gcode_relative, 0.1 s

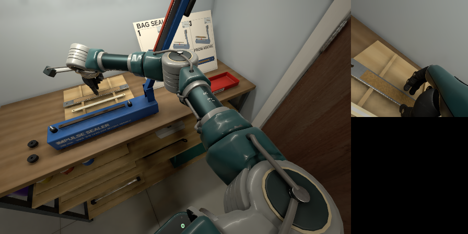R 749 -80 54, 2 2 -100, 99 -16 2, 26, tips 15 26 124, 24 67 125, 6 67 125, -10 40 66, -21 39 59. Base. Camera 115 -50 476, 51 -40 -77, -62 -79 0

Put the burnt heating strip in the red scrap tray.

G91 G1 X-13.2 Y3.4 Z8.6 A0.0 B0.0 C0.0 S22.5
M100 (thumb) 0.0 -4.8 1.0
M100 (index) 1.0 1.6 1.0
M100 (middle) 0.0 1.6 1.0
M100 (ring) 0.0 0.1 2.3
M100 (little) 0.0 0.1 2.3
